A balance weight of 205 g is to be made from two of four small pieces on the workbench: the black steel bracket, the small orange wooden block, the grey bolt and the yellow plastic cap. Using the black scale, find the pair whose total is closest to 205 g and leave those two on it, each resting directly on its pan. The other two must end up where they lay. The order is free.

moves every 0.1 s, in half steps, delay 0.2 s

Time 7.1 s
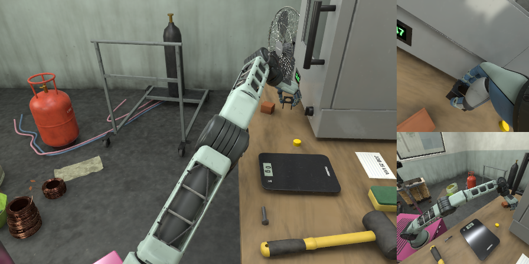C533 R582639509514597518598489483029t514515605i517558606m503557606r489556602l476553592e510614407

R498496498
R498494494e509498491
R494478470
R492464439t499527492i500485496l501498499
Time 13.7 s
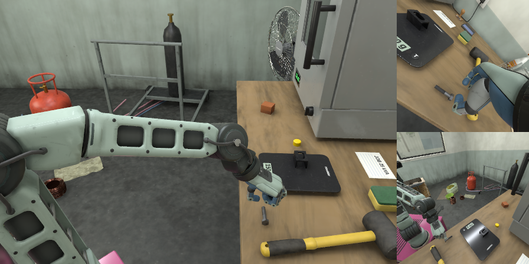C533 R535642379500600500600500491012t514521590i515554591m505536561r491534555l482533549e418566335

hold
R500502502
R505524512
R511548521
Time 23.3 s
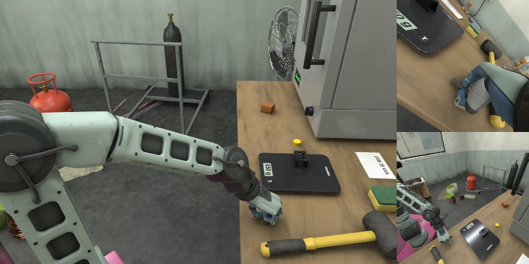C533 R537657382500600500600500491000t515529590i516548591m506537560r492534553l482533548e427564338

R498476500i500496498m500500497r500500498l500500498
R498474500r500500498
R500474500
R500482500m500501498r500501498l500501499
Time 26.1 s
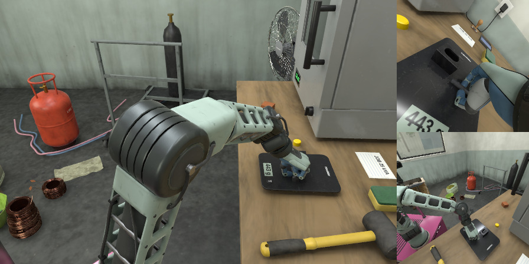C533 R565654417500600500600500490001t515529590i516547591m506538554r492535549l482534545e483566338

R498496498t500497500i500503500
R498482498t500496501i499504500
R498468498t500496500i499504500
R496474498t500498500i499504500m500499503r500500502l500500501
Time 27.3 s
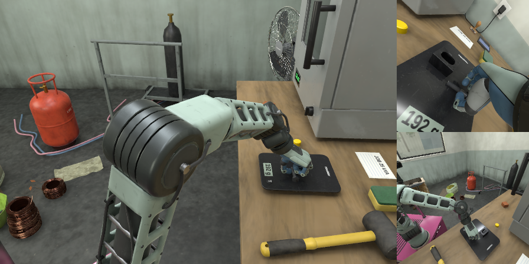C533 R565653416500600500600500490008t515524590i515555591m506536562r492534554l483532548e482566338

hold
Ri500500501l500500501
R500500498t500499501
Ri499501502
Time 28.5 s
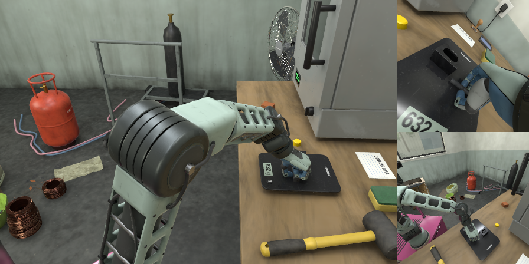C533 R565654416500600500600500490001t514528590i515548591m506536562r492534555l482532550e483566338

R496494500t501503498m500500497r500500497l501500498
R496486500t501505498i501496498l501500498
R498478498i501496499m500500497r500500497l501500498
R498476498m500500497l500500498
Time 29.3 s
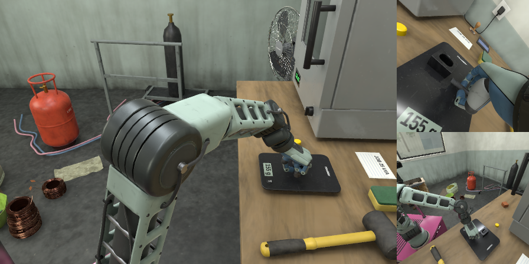C533 R565648416500600500600500490000t515529590i516547591m506536556r492533551l483533546e480565338

Ri500496498m500501499r499501499l500501499
hold
R494496498
R479486479500502500500
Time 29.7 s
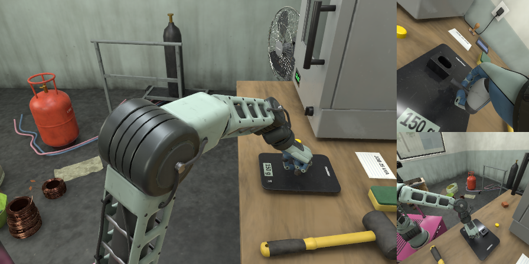C533 R565648416500600500600500490000t515529590i515547591m506537554r492534549l482534545e479565337

R463476458t500503499r500501499l500501499
R448474441500502500500
R438480430500502500500
R437486426500504500500
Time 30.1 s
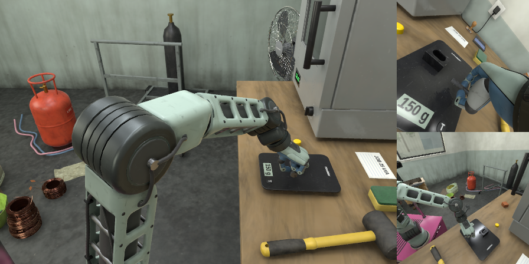C533 R558644408500600500599500489001t515529590i515547591m506537554r492535549l482535544e464562336

R439492422
R439502424500502500500e377510514
R440514430500502500500
R452532443
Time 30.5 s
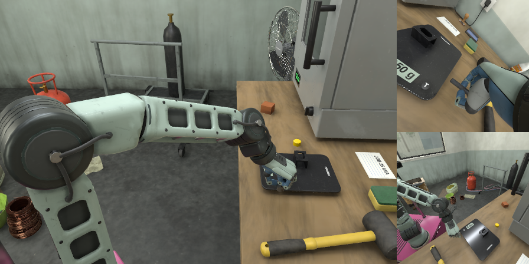C533 R545643392500600500599500487001t515529590i515547591m506537554r492535548l482535544e435562339

R467548458
R481552477
R493548490500502500500
R498538498
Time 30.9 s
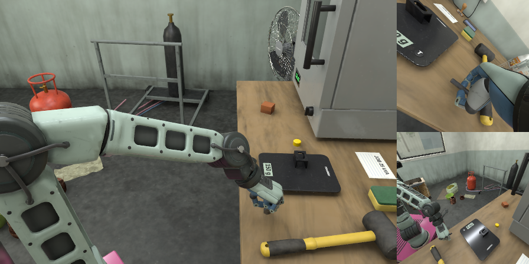C533 R537653382500600500599500487001t515529590i515547591m506537554r492535548l482535544e425564339

R498526500
R498512500
hold
hold
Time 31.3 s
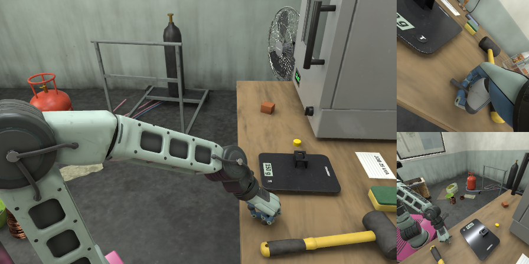C533 R537659382500600500599500486001t515529590i516547591m506537554r492535548l482535544e428564341

Rt500502499i500498499
R500498500t500500501i500499500
Rt500498500i500502500
R498496498t500497500i500503500
R498478498t500496500i499504500
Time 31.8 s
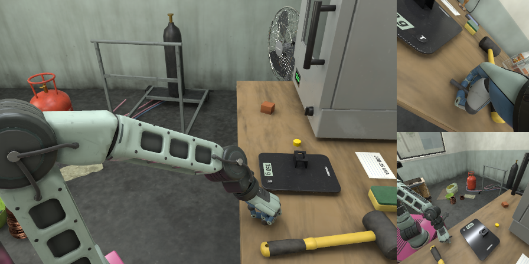C533 R537659382500600500599500486001t514528590i515547591m506537554r492535548l482535544e428564341

R498456500t500493501i499508500m500500502r500500502l500500501
R498432502t500496500m500499505r500499504l500499503
R498418502m500500505
R500424502m500500505r500500503l501499504
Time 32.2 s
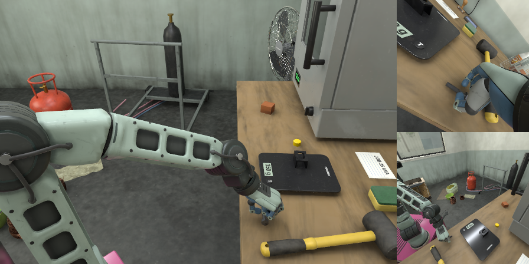C533 R537650382500600500599500486012t514522591i515555591m506537557r492535550l482535545e424564339

R502438500r500500503
R502462500r500500502l501499502
Rm499500501r500500502l500500501
Rl500500501
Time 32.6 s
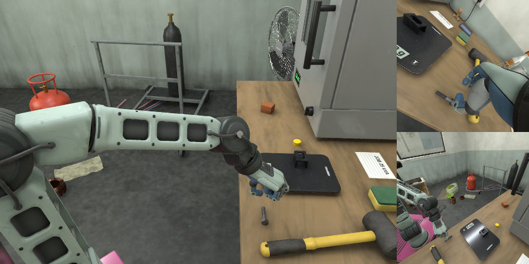C533 R537637383500600500599500486012t514522590i514557591m506537561r492534554l482533549e421565337

Rl500500501
hold
Rt500498504i499503505m500500504r500499501
Rt500489511i498514512m500501517r500498510l501498505
Rt501478513i500524513m499519535r499507532l501500521
Rt500474509i502524507m498546537r496533544l497519538
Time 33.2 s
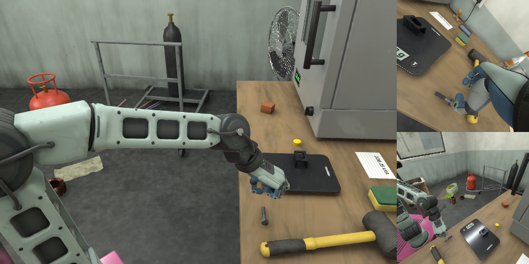C533 R537637383500600500599500486015t514520593i514559595m505536565r492533556l482533550e421565337

Rt499480502i505517500m499545523r498555533l492548532
Rt498490499m500530506r499542515l494549514
Rt498495499m500515500r501521501l498532498
Rr500510498l501513495
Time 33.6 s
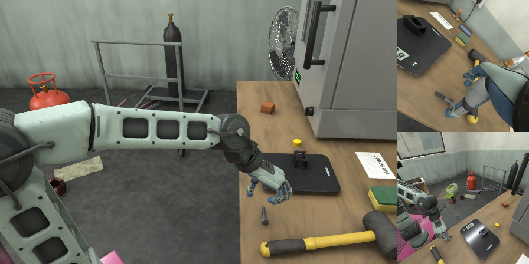C533 R537637383500600500599500486078t514493604i516587605m503579606r489574604l477564592e421565337

Rr500507498l500506497
Rl500504498
R501498516500496500500t500505501i500497500m500495500r500496500l500499501
R505496546500492500500t500508501i500497500m500495500r500495500l500498501
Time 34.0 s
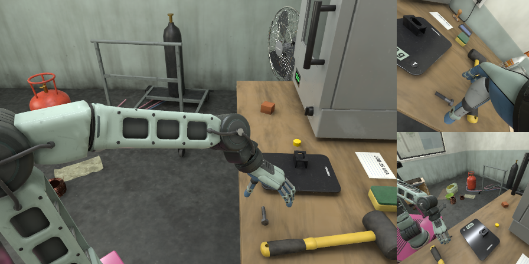C533 R537637383500600500599500486081t512490603i517586605m503589605r489589602l477586587e421565337

R511494577500486500500i500498500m500495500r500495500l500497502
R516494593500482500500i500502499m500496500r500496500l500497502
R520496601500478500500
R519494605500476500500t500501500i501505498m501500500
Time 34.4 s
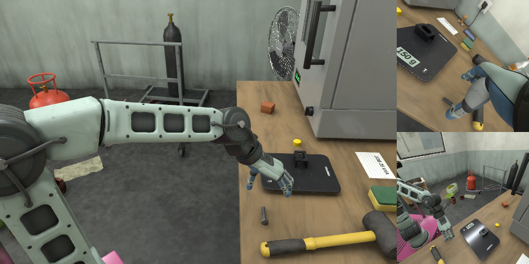C533 R539637395500600500600500494072t513497604i517579607m503584605r489584602l477583588e431563337

R519494605500476500500t500506501m500499500
R521494604502476500500t500500501
R522494600502476500500t500499500i500502499
R523496604502474500500i500502499
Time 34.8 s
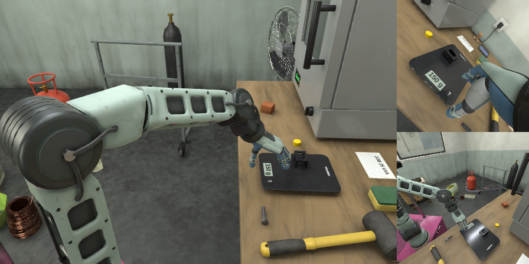C533 R544636418500600499599500511068t512500605i518580607m504582605r489582602l477581590e453561338

R523496606500472500500i500502498
R521494604500472500500i500503498e617528524
R521492604502474500500i500504498e612534531
R523492606502474498500t500502500i500507498m500499500e603540543
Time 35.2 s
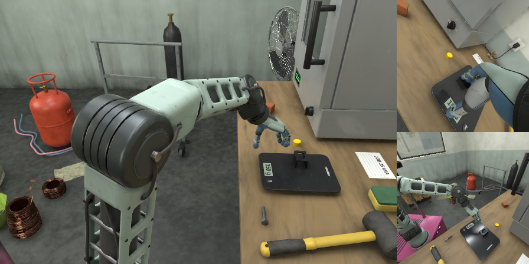C533 R549635441500600499595501531069t512498605i518579607m503581605r489582602l477581590e479565341

R519494605502472498500t500509501i500504499m500498500
R517494605502472500500t501514501i500499500m500496500
R517492603500474500500t500497500i500501499m500501500
R517492603500474500500i500504498m500502500
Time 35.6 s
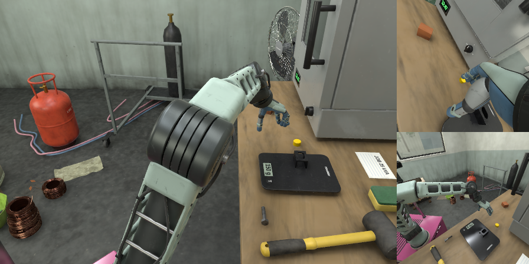C533 R554634464500600500587500550064t512503605i517581607m503580605r489582602l477581590e500575352

R517492605502474500500i500505498e563564574
R518492601502476498500i500505498e555566578
R518494601502478498500i501504498
R518494601500478500500i501504498
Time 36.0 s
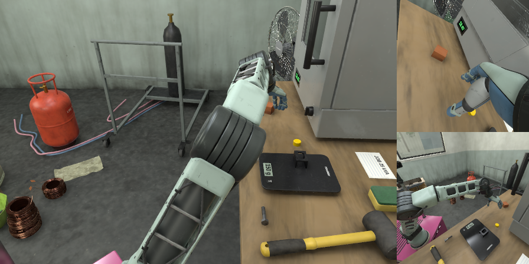C533 R558633487500600500576500565068t512499605i517579607m503581605r489582602l477581590e514589369

R518500599500478500500i500504498
R516504591502482500500i500504498
R515510577502486498500i500504498
R512520561502490498500i500504498
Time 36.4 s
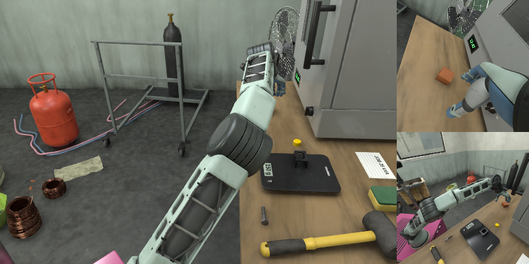C533 R562633509500600499564501577069t512498605i517579607m503581605r489582602l477581590e518606391

R508518539500494500500i500504498
R503508516
hold
hold
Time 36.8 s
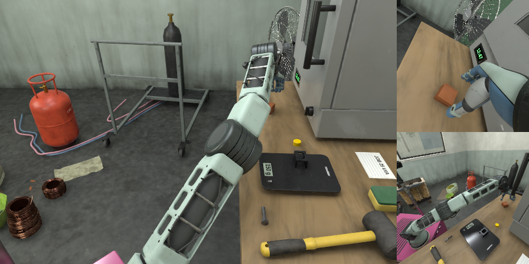C533 R565637521499600500559501581069t512498605i517580607m503581605r489582602l477581590e516616403

hold
hold
R498496498
R500494498
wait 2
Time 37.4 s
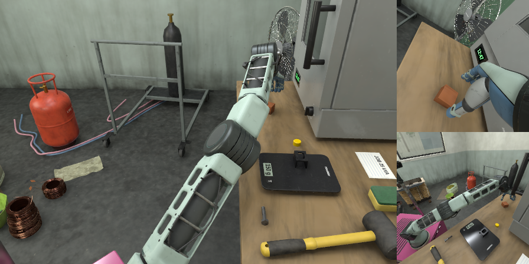C533 R565636520500600500559500581069t512498605i517580607m503581605r489582602l477581590e516616403

hold
R494524502500496500500
R492550505500494500500
R496560504502494500500e527508482
R498552502e525508484
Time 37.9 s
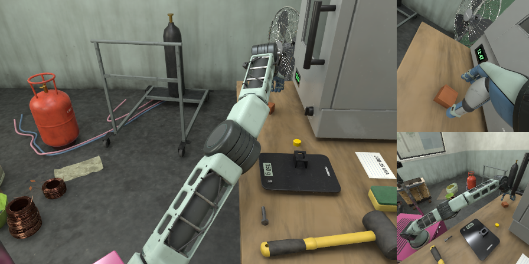C533 R564638521500600500558500582069t512498605i517580607m503581605r489582602l477581590e517616403

R500540500500498498500e517506489
R498528498
R498512498500500500500
hold
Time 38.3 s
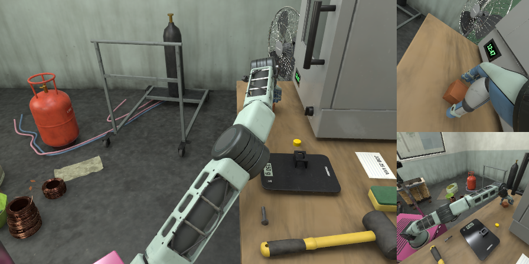C533 R564651522500600500555500583069t512498605i517580607m503581605r489582602l477581590e522617399

hold
Rt500502500m500496500r500496500l500496502
Rt500510500i500496499m500488500r500489500l500488502
Rm500488500r500488500l500488502
Rt500509499i500496498m500488500r500489500l500488500
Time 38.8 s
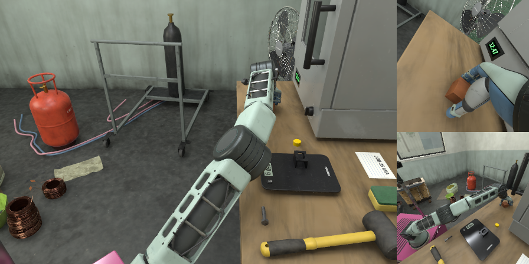C533 R564652522500600500555500583067t512500605i517580607m503578605r489579602l477578591e522617399

Rt500509500i500494499m500488500r500488500l500489500
Rt500510500i500491500m500488500r500488500l500489500
Rt500510500i500489500m500489500r500488500l500496500
R498492498t500498500i501489500m500500499r500499500l500496500
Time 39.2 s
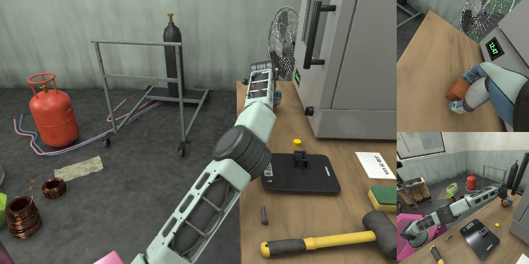C533 R564652522500600500555500583043t512512605i517572605m503562606r489563602l477561592e522617399

R498476498i501488500
R500456500t499506499i500499500m500496499r500497499l500499500
R500440500t501516498i499499499m500493499r500497499l500501500
R498434500t502524495i499495498m500491498
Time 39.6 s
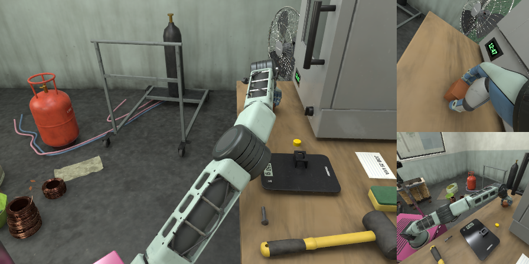C533 R564649521500600500555500583038t513509605i518560606m503561605r489560603l477556592e521617400

R498454498t501524495i500492498r501497499
Rt499524494i500489497m501489497l500498500
Rt498523495
R500498498i500490498
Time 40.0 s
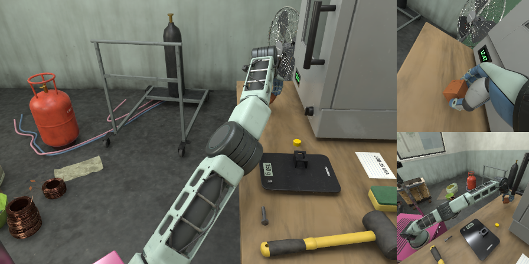C533 R564639522500600500555500583035t515513605i517561605m503560606r489559602l477557592e517617403

R500494494
R500480472500508500500
R502466444500516500500
R503464418500522500500
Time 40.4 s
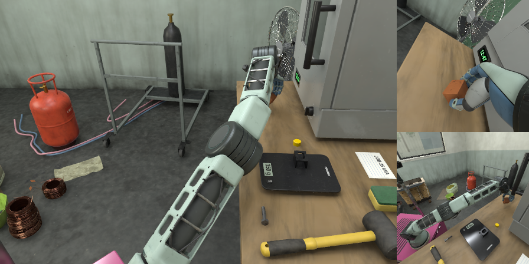C533 R564638521500600500556500583035t514513605i518561605m503559606r490559602l477555592e518614400

R504472402500526500500e506424400
R507480396500528500500
R507488394500530500500
R505490392500532500500
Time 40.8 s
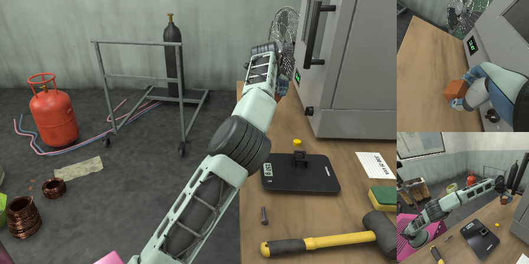C533 R566632502500600500570500572035t514513605i518561605m503559606r490559602l477555592e518598380

R507492392500534500500
R505494392500534500500e463446427
R505496392498534500500
R507496390498534500500t497523494m501488496
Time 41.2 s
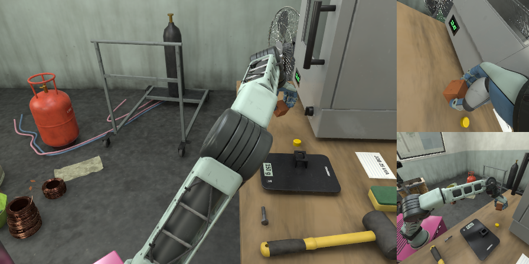C533 R568631479500600501585499553035t514513605i518561605m503559606r490559602l477555592e511583362

R507494394500534500500
R507496398500534500500
R505498394500534500500
R503496394498532502500e449470457
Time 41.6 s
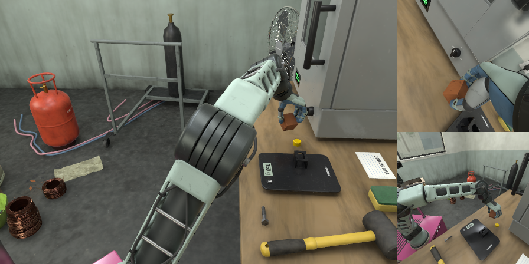C533 R570631456501600501596499529035t513512605i518560605m504559606r490559602l477555592e499574350

R505496392498532502500e449474459
R505502396500530500500t500524495i500492498e446476466
R504508400500526500500
R504528412498522500500
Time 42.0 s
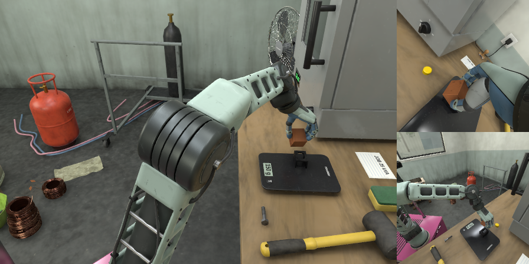C533 R571631433500600500600500505035t512512604i518560605m504559606r490559602l477555592e487568341

R502548434498516500500
R498554466
R497552486500502500500
R496542498
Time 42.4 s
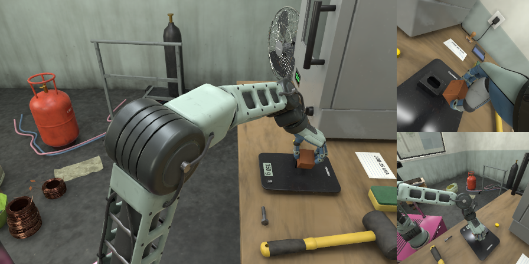C533 R572639416500600500600500490035t513512605i518560605m504559606r490559602l477555592e481565338

R498526500
R498516500
R498506500
Rt501524495r500498500
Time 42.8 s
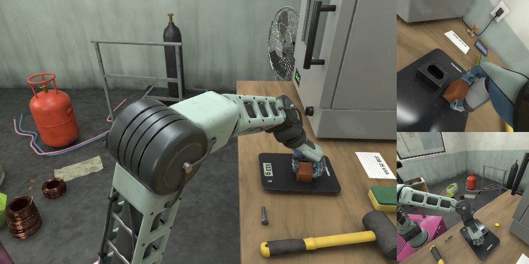C533 R572647416500600500600500490035t513512605i518560605m504559606r490559602l477555592e483566339

hold
Rt501519497i500494499m500491497
R498500498t500506499i500498499m500497499r500499500
R498498498t500499500i500501500m500501500r500501500l500501500
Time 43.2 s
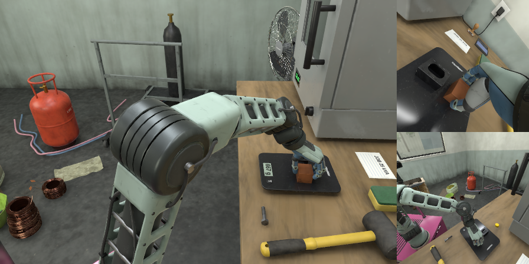C533 R572647416500600500600500490035t513512605i518560605m504559606r490559602l477555592e483566339

Rt500498500i500502500m500502500r500502500l500503500
R498494500t500497500i500503500m500503500r500504500l500504500
R498476498t500496500i500504500m500504500r500505500l500505500
R498454498t500491500i500512501m500514500r500514500l500517500
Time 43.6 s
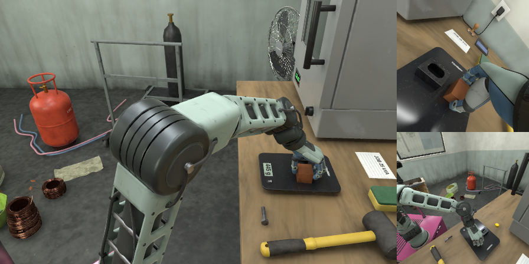C533 R572647415500600500600500490039t513510605i518562605m504561606r490561602l477556592e483566339

R496428500t500490500i500515501m500516500r500516500l499520498
R492412501t500493500m500513499r500513499l501514497
R476414502i499506499l501507498
R456426505l501502499
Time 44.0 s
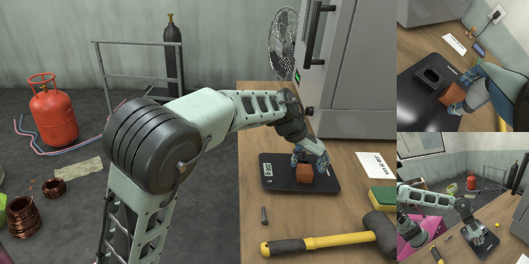C533 R572636415500600500600500490063t513500605i518576606m504576606r490576603l476575591e478565338

R443450506m499501500
R446474505t500501500l500501500
R466490502
R486496501l500501500
